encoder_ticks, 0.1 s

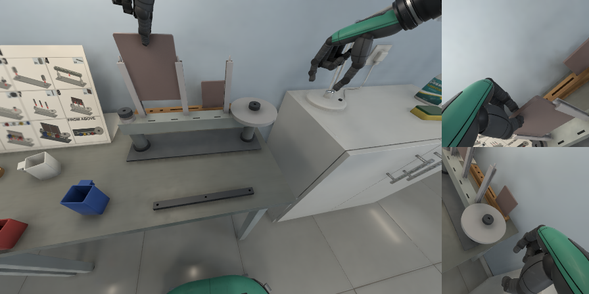R joints 76 56 -15 99 80 -101 -7, 553 -325 254, 0 0 -100, 83 55 0, 29, tips 15 16 124, 15 77 126, 6 44 74, -10 40 66, -21 39 60. L joints 127 25 -76 88 61 -104 52, 614 91 323, 9 25 -96, -99 -6 -10, 0, tips 16 -41 123, 17 -53 125, 7 -44 64, -10 -43 57, -21 -42 52. Torso joints 115. Base. Head -8 30. Camera 222 -13 401, 66 -12 -74, -13 -99 4
2912,2687,1880,3173,2959,895,1972,29,15,16,124,15,77,126,6,44,74,-10,40,66,-21,39,60,3493,2335,1185,3050,2744,865,2645,0,16,-41,123,17,-53,125,7,-44,64,-10,-43,57,-21,-42,52,115,0,0,2048,1958,2390

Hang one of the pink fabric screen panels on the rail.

2911,2687,1880,3173,2959,895,1972,29,15,16,124,15,78,126,6,43,74,-10,40,66,-21,39,59,3487,2338,1183,3057,2741,867,2650,0,16,-46,122,17,-48,123,7,-44,64,-10,-42,56,-21,-41,52,115,0,0,2048,1958,2390
